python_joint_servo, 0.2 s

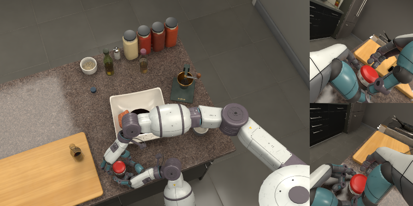R joints 113 -15 -88 62 111 -61 -25, 567 474 68, -22 -3 -97, -17 99 0, 78, tips 21 8 153, 30 107 155, 6 107 155. L joints 26 6 2 133 -60 -96 122, 551 467 25, 72 54 -43, 60 -80 0, 46, tips 21 -13 154, 22 -105 155, 9 -54 91. Torso joints 430. Camera 123 493 1618, 40 -17 -90, -36 -93 2
right.servo_j([1.969, -0.264, -1.533, 1.090, 1.934, -1.069, -0.434])
right.gripper.move(0.078)
right.move_thumb(0.021, 0.008, 0.153)
right.move_index(0.030, 0.107, 0.155)
right.move_middle(0.006, 0.107, 0.155)
left.servo_j([0.462, 0.109, 0.039, 2.313, -1.052, -1.680, 2.132])
left.gripper.move(0.046)
left.move_thumb(0.021, -0.013, 0.154)
left.move_index(0.022, -0.105, 0.155)
left.move_middle(0.009, -0.054, 0.091)
torso.move(0.430)

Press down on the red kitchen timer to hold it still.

right.servo_j([1.960, -0.261, -1.538, 1.098, 1.926, -1.061, -0.431])
right.gripper.move(0.079)
left.servo_j([0.465, 0.112, 0.046, 2.294, -1.043, -1.669, 2.143])
left.gripper.move(0.056)
left.move_thumb(0.022, -0.005, 0.153)
left.move_index(0.022, -0.110, 0.155)
left.move_middle(0.009, -0.054, 0.093)
